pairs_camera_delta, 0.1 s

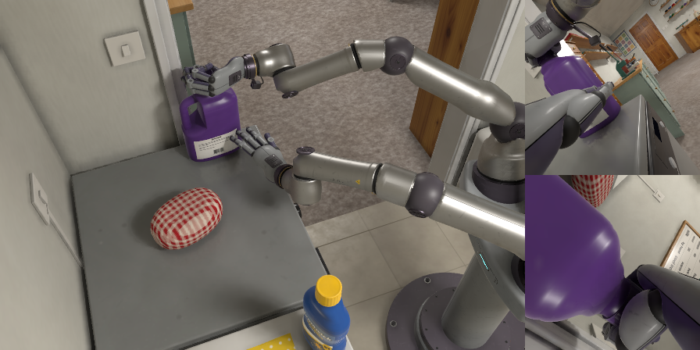R -199 -260 1367, -95 -24 18, -30 73 -61, 2, tips 14 35 133, 23 59 134, 6 49 130, -11 28 71. L -3 -24 1505, -27 24 93, 54 84 -6, 32, tips 61 -114 82, 33 -159 105, 6 -167 113, -22 -160 106. Camera 2013, -5 -63 -78

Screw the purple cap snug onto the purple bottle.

R: position x=+2 y=+13 z=+19 rotation rx=+1.6 ry=+3.4 rz=+3.6 grip=-2 thumb thumb_x=+6 thumb_y=+27 thumb_z=-10 index index_x=-1 index_y=-13 index_z=-5 middle middle_x=+0 middle_y=-3 middle_z=-2 ring ring_x=+0 ring_y=+0 ring_z=+1 | L: position x=+1 y=-1 z=+3 rotation rx=-1.1 ry=+1.0 rz=-0.7 grip=+2 index index_x=+0 index_y=+0 index_z=+0 middle middle_x=+0 middle_y=-4 middle_z=-4 ring ring_x=+0 ring_y=+0 ring_z=+0
